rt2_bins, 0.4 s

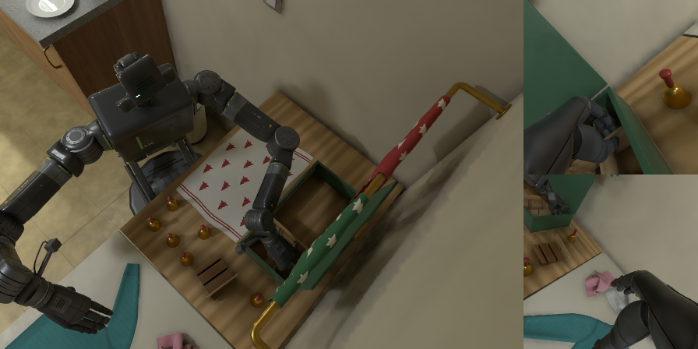R 520 -381 1062, 0 0 -100, 85 52 0, 96, tips 15 -12 123, 21 106 124, 4 106 125, -13 107 122, -28 104 102. L 672 142 825, 10 4 -99, -97 -22 -10, 0, tips 15 -41 123, 23 -56 125, 6 -55 125, -10 -43 56, -22 -42 51. Base. Camera 785 -97 2052, -32 28 -91, 54 84 7

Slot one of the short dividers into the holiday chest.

0 128 128 128 128 128 128 0 128 128 128 128 128 128 128 128 128 128 128 128 128 128 128 128 128 128 128 128 128 239 126 146 134 129 118 131 128 118 132 128 128 128 128 128 128 128 128 128
